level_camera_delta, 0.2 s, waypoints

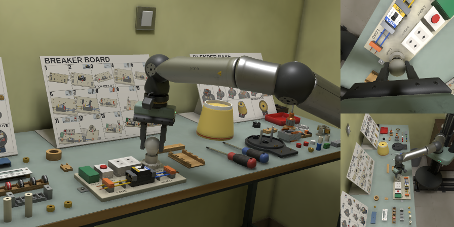R -15 426 1174, -1 100 -1, -99 -1 15, 42. Camera 500, 2 27 96, 100 -9 0

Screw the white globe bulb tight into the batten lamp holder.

R500494500500500500490
